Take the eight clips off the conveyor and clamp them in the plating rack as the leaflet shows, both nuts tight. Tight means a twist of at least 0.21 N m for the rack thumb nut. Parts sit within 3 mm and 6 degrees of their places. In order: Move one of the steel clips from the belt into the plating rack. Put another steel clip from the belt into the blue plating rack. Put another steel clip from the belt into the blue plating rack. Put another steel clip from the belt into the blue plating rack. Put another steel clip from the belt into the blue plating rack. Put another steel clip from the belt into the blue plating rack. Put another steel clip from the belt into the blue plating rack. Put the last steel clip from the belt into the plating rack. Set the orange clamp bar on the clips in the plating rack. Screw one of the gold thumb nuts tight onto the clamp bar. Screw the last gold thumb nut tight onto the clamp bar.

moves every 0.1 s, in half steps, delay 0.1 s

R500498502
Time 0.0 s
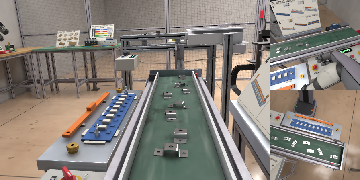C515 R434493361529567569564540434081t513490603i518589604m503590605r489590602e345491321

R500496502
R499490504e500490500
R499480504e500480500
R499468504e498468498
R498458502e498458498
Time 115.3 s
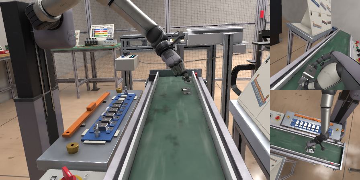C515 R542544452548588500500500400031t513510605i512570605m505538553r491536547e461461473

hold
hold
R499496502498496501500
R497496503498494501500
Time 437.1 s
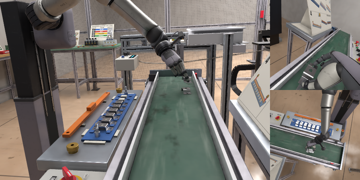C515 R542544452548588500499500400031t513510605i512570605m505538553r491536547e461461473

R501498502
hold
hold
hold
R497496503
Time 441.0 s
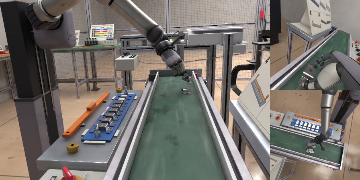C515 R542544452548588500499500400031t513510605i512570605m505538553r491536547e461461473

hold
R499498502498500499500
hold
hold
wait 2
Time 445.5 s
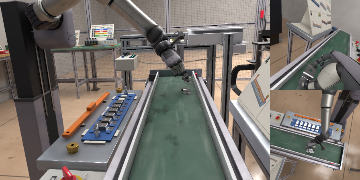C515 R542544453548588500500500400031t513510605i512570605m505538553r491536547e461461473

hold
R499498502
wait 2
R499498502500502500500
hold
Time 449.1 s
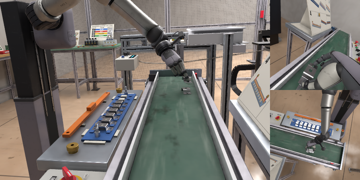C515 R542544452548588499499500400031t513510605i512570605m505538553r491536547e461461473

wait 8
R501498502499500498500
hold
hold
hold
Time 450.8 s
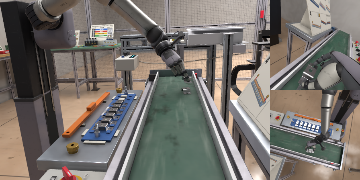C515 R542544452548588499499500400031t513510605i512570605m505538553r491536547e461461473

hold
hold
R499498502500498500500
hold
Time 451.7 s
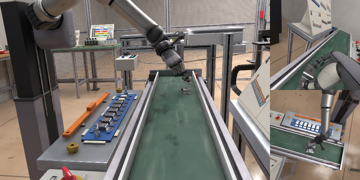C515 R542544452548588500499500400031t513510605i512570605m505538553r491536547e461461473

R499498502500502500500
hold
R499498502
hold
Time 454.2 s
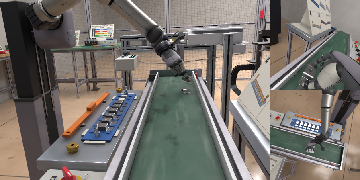C515 R542544452548588499499500400031t513510605i512570605m505538553r491536547e461461473

hold
hold
R497496505
R497496505498500501500
hold
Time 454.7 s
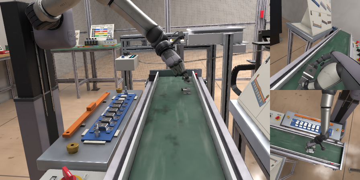C515 R542544452548588500500500400031t513510605i512570605m505538553r491536547e461461473

hold
hold
R498498501500502500500
hold
R499498502499502498500
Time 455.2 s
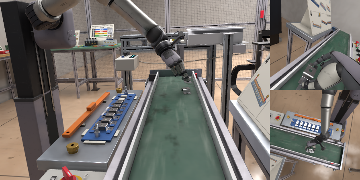C515 R542544452548588500499500400031t513510605i512570605m505538553r491536547e461461473

hold
hold
hold
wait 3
R499496502501500502500
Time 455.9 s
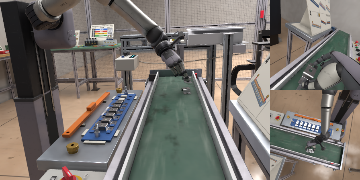C515 R542544452548588499499500400031t513510605i512570605m505538553r491536547e461461473

hold
hold
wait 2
R499498502499500498500
hold
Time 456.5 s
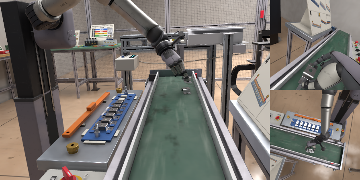C515 R542544452547588499499500400031t513510605i512570605m505538553r491536547e461461473

hold
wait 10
R500498500
hold
hold
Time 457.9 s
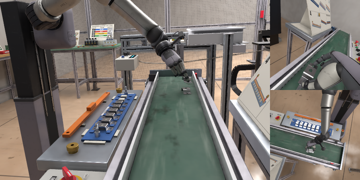C515 R542544452548588499499500400031t513510605i512570605m505538553r491536547e461461473

hold
R497496503498498501500
hold
R497496505500498500500
hold
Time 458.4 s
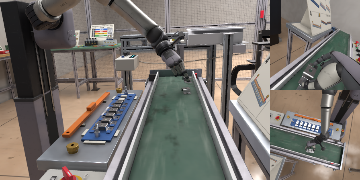C515 R542544452548588499500499400031t513510605i512570605m505538553r491536547e461461473

hold
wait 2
R498498501500502500500
hold
hold
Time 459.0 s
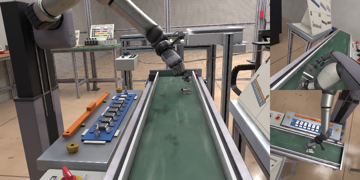C515 R542544452548588500500500400031t513510605i512570605m505538553r491536547e461461473

hold
hold
R499496504
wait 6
R498498501
hold
hold
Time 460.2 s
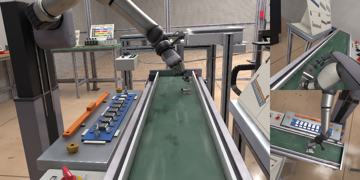C515 R542544452548588500499500400031t513510605i512570605m505538553r491536547e461461473

hold
R497498503498498501500
hold
hold
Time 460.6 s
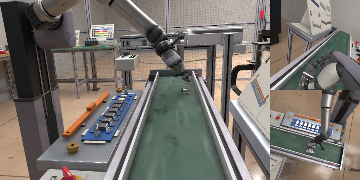C515 R542544452548588499500500400031t513510605i512570605m505538553r491536547e461461473

hold
R499498504
R499498504502502499500
hold
hold
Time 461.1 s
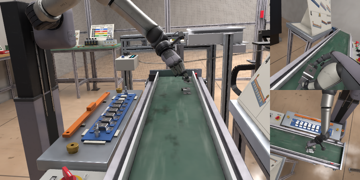C515 R542544453548588500499500400031t513510605i512570605m505538553r491536547e461461473

hold
R499496502
R499496502498502499500
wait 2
R499498502500500500500
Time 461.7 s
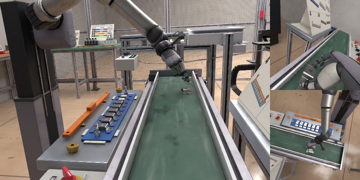C515 R542544452548588499498499400031t513510605i512570605m505538553r491536547e461461473

hold
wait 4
R499498502500498500500
hold
hold
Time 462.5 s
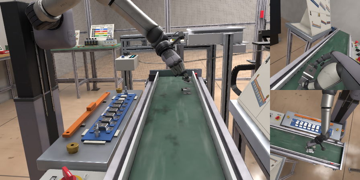C515 R542544452548588499499500400031t513510605i512570605m505538553r491536547e461461473

hold
hold
hold
hold
R498496501
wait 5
R497498503502500499500
hold
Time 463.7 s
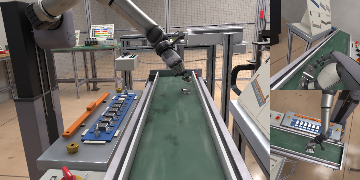C515 R542544452548588499499500400031t513510605i512570605m505538553r491536547e461461473

hold
hold
R499496504498498501500
R499496504498494501500
hold
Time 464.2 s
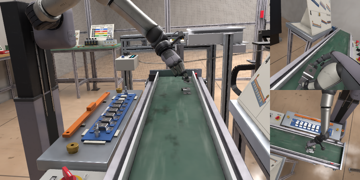C515 R542544452548588500499500400031t513510605i512570605m505538553r491536547e461461473

hold
hold
R499498502500502500500
R499498502500504500500
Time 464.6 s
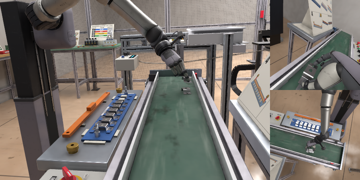C515 R542544453548588501502500400031t513510605i512570605m505538553r491536547e461461473

hold
R499498502
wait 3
R499498502499502498500
hold
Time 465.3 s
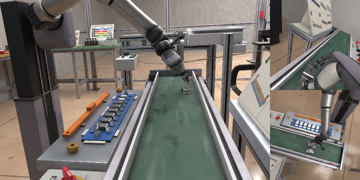C515 R542544452548588500500500400031t513510605i512570605m505538553r491536547e461461473

hold
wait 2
R501496502
R501496502498498501500
hold
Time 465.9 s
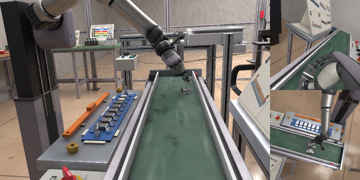C515 R542544452548588500499500400031t513510605i512570605m505538553r491536547e461461473

hold
R497498503500502500500
hold
hold
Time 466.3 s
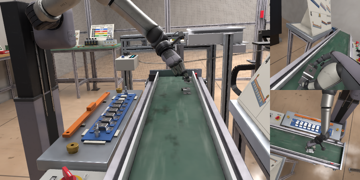C515 R542544452548588499499499400031t513510605i512570605m505538553r491536547e461461473

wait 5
R497498503500498500500
hold
hold
R499496502
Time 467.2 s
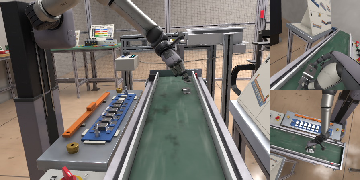C515 R542544453548588500500500400031t513510605i512570605m505538553r491536547e461461473

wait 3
R499498502500502500500
hold
R499498502
hold
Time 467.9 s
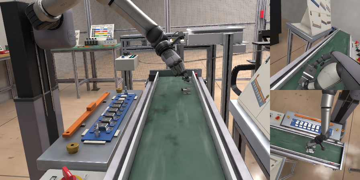C515 R542544452548588499499500400031t513510605i512570605m505538553r491536547e461461473

hold
hold
hold
R499496502500502500500
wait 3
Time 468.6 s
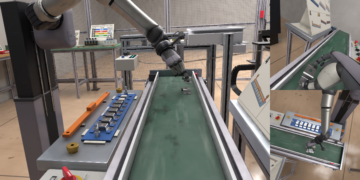C515 R542544452548588499498500400031t513510605i512570605m505538553r491536547e461461473

R499498502500498500500
hold
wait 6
R498498501499500498500
hold
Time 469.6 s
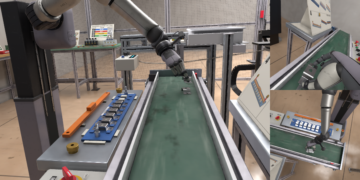C515 R542544452548588500499500400031t513510605i512570605m505538553r491536547e461461473

hold
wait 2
R499496504
hold
hold
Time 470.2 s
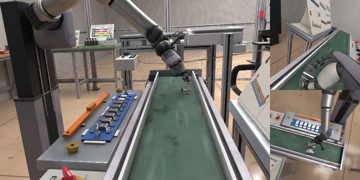C515 R542544452548588500499500400031t513510605i512570605m505538553r491536547e461461473

hold
R497498503
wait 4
R498498501501502502500
hold
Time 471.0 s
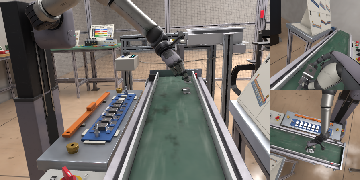C515 R542544452548588500499500400031t513510605i512570605m505538553r491536547e461461473

R499498502
hold
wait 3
R499496502498498499500
hold
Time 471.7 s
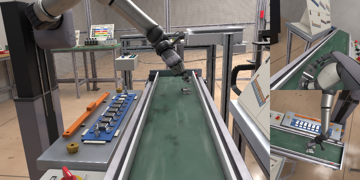C515 R542544452548588499498500400031t513510605i512570605m505538553r491536547e461461473

hold
R499498502
hold
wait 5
R499498502502500499500
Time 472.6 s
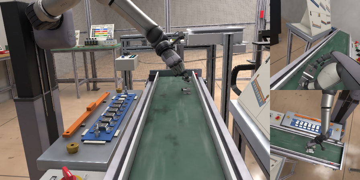C515 R542544452548588499499499400031t513510605i512570605m505538553r491536547e461461473

hold
hold
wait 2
R499496504498502501500
hold
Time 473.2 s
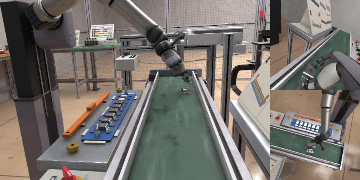C515 R542544452548588500499500400031t513510605i512570605m505538553r491536547e461461473

hold
hold
hold
R496498501500498500500
R496498501500496500500
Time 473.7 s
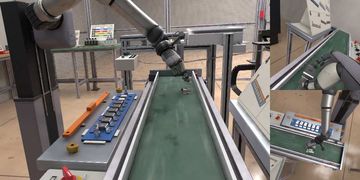C515 R542544453548588499498500400031t513510605i512570605m505538553r491536547e461461473

hold
hold
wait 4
R499496504500498500500
R499496504500496500500
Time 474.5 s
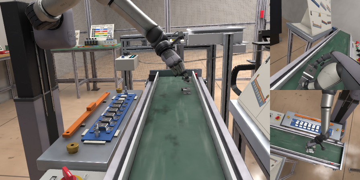C515 R542544452548588500500500400031t513510605i512570605m505538553r491536547e461461473

hold
R499498502
hold
hold
hold
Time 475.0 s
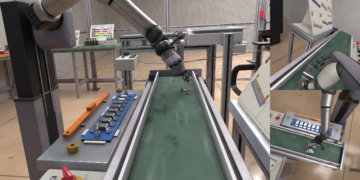C515 R542544453548588501502500400031t513510605i512570605m505538553r491536547e461461473

hold
hold
R499498502499504498500
R499498502499506498500
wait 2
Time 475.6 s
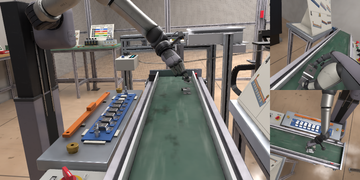C515 R542544453548588500499500400031t513510605i512570605m505538553r491536547e461461473

hold
R498496501
hold
R498496501500502500500
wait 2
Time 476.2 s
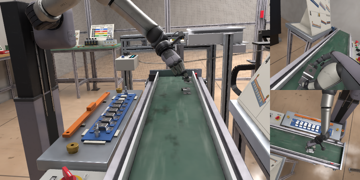C515 R542544452548588499498500400031t513510605i512570605m505538553r491536547e461461473

hold
R499498502
R499498502500498500500
hold
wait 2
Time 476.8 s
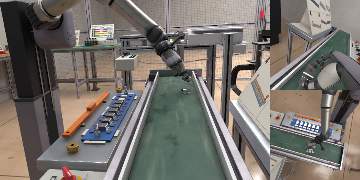C515 R542544452548588500499500400031t513510605i512570605m505538553r491536547e461461473

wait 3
R499498502498502501500
hold
hold
R499496504500500500500
hold
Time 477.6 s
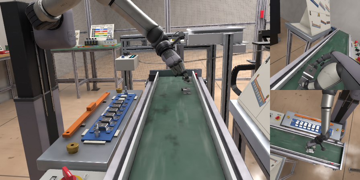C515 R542544452548588499498499400031t513510605i512570605m505538553r491536547e461461473

hold
hold
R498498501
hold
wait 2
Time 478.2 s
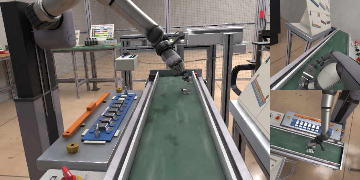C515 R542544452548588499498500400031t513510605i512570605m505538553r491536547e461461473

R497498503
R497498503500498500500
hold
hold
hold
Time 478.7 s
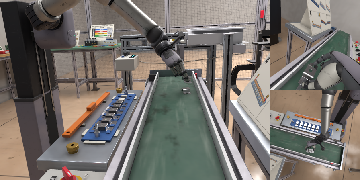C515 R542544452548588499499500400031t513510605i512570605m505538553r491536547e461461473

R499496504
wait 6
R498498501
hold
R498498501501500498500
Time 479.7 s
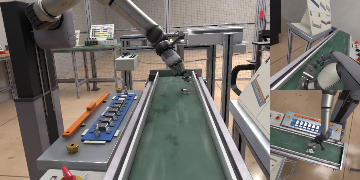C515 R542544452548588499499500400031t513510605i512570605m505538553r491536547e461461473

hold
hold
hold
R499496502498500501500
R499496504
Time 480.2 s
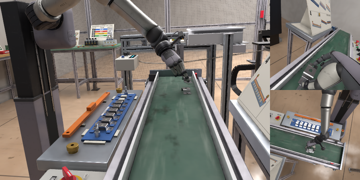C515 R542544452549587500499500400031t513510605i512570605m505538553r491536547e461461473

hold
hold
R499498502
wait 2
R497498503501498502500
R497498503501496502500
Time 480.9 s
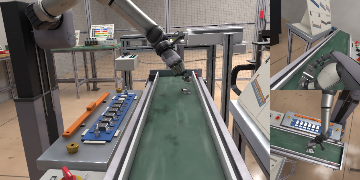C515 R542544452548588499499500400031t513510605i512570605m505538553r491536547e461461473

hold
hold
hold
R499498502499502498500
R499498502499504498500
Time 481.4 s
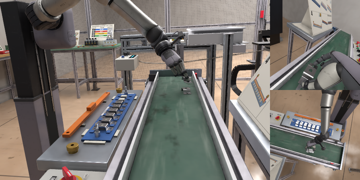C515 R542544453547588501501500400031t513510605i512570605m505538553r491536547e461461473

R499498502
hold
hold
hold
hold
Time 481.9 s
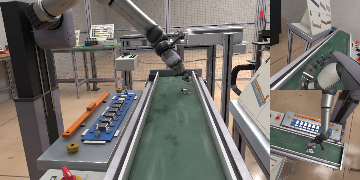C515 R542544452548588500499500400031t513510605i512570605m505538553r491536547e461461473

hold
R501496502
hold
R499498502498502501500
R499498502
hold
R499498502500500500500
